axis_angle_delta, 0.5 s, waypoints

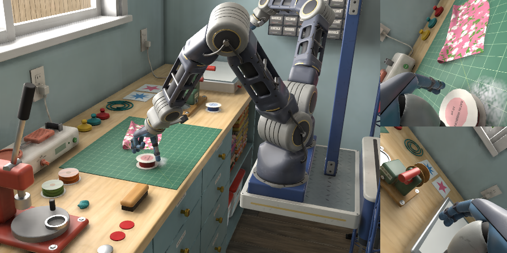R 503 -621 1127, 0 -1 -100, 100 1 0, 60, tips 13 3 104, 20 76 105, 6 75 106, -8 34 55. L 621 164 922, -1 0 -100, -93 37 0, 81, tips 12 10 103, 20 -88 105, 5 -90 106, -8 -34 55. Camera 74 1347 1533, 30 -88 -37, -94 -33 1

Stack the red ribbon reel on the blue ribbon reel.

right position: 0.0 0.0 0.0; gripper: 6.0; thumb: 0.0 -0.1 0.0; index: 0.0 0.0 0.0; middle: 0.0 0.0 0.0; ring: 0.0 0.0 0.0
left position: -0.1 0.0 -2.1; rotation: -0.17 -0.98 -0.02 0.6; thumb: 0.0 0.1 0.0; index: 0.0 -0.2 0.0; middle: 0.0 0.0 0.0; ring: 0.0 0.0 0.0
